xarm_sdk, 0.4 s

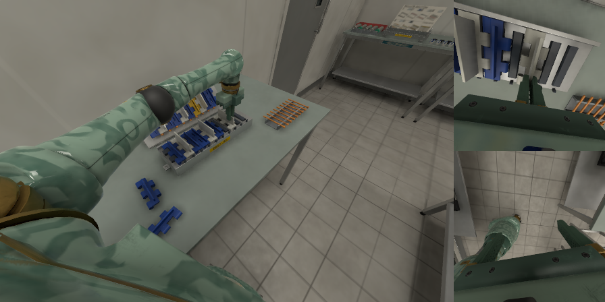R 383 -457 1100, 1 0 -100, 0 -100 0, 110. L 647 260 944, 0 -1 -100, 94 -34 1, 4. Base. Head 26 49. Camera 149 34 1340, 59 29 -75, 44 -90 0
right.set_servo_cartesian([382.7, -457.5, 1100.2, -179.9, -0.3, -0.1])
right.set_gripper_position(850)
left.set_servo_cartesian([647.5, 260.4, 944.1, 179.7, 0.2, 69.9])
left.set_gripper_position(31)
base.move(0.0, 0.0, 0.0)
head.move(25.9, 48.6)

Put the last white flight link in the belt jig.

right.set_servo_cartesian([382.7, -457.6, 1100.1, -179.9, -0.3, -0.1])
left.set_servo_cartesian([647.0, 259.8, 941.6, 179.7, 0.3, 69.9])
left.set_gripper_position(217)
base.move(0.1, 0.2, 0.0)
